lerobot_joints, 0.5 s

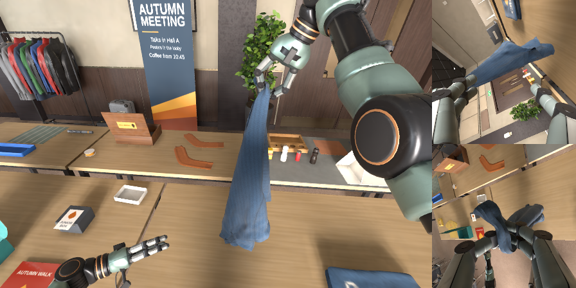R joints 107 -7 18 24 -107 120, 695 -67 1533, 22 39 -89, -16 -89 -43, 0, tips 0 -6 143, 12 8 144, -12 9 145. L joints -7 30 88 121 -60 -130, 499 216 1101, 51 -86 -5, 43 30 -85, 91, tips 0 55 146, 12 -54 147, -12 -54 147. Torso joints 916. Base. Head 6 32. Camera 144 10 1700, 85 8 -53, 10 -100 0
{"right_j1.pos": 106.9, "right_j2.pos": -7.1, "right_j3.pos": 18.5, "right_j4.pos": 24.3, "right_j5.pos": -106.6, "right_j6.pos": 119.9, "right_grip.pos": 0, "right_thumb_x.pos": 0.0, "right_thumb_y.pos": -6.1, "right_thumb_z.pos": 142.5, "right_index_x.pos": 11.5, "right_index_y.pos": 7.6, "right_index_z.pos": 144.2, "right_middle_x.pos": -11.5, "right_middle_y.pos": 8.6, "right_middle_z.pos": 144.9, "left_j1.pos": -6.7, "left_j2.pos": 29.6, "left_j3.pos": 88.3, "left_j4.pos": 121.2, "left_j5.pos": -59.9, "left_j6.pos": -129.5, "left_grip.pos": 72, "left_thumb_x.pos": 0.0, "left_thumb_y.pos": 54.9, "left_thumb_z.pos": 146.0, "left_index_x.pos": 11.5, "left_index_y.pos": -53.6, "left_index_z.pos": 147.0, "left_middle_x.pos": -11.5, "left_middle_y.pos": -53.6, "left_middle_z.pos": 147.0, "t1.pos": 915.8, "forward.pos": 0.0, "left.pos": 0.0, "turn_left.pos": 0.0, "pan.pos": 5.7, "tilt.pos": 31.6}

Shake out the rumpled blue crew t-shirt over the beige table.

{"right_j1.pos": 107.0, "right_j2.pos": -7.1, "right_j3.pos": 18.4, "right_j4.pos": 24.4, "right_j5.pos": -106.6, "right_j6.pos": 119.9, "right_grip.pos": 0, "right_thumb_x.pos": 0.0, "right_thumb_y.pos": 12.4, "right_thumb_z.pos": 131.5, "right_index_x.pos": 11.5, "right_index_y.pos": -7.6, "right_index_z.pos": 136.9, "right_middle_x.pos": -11.5, "right_middle_y.pos": -6.5, "right_middle_z.pos": 137.1, "left_j1.pos": -6.7, "left_j2.pos": 29.6, "left_j3.pos": 88.3, "left_j4.pos": 121.2, "left_j5.pos": -59.9, "left_j6.pos": -129.5, "left_grip.pos": 73, "left_thumb_x.pos": 0.0, "left_thumb_y.pos": 54.8, "left_thumb_z.pos": 146.0, "left_index_x.pos": 11.5, "left_index_y.pos": -53.5, "left_index_z.pos": 147.0, "left_middle_x.pos": -11.5, "left_middle_y.pos": -53.5, "left_middle_z.pos": 146.9, "t1.pos": 915.9, "forward.pos": 0.0, "left.pos": 0.0, "turn_left.pos": 0.0, "pan.pos": 5.7, "tilt.pos": 31.6}
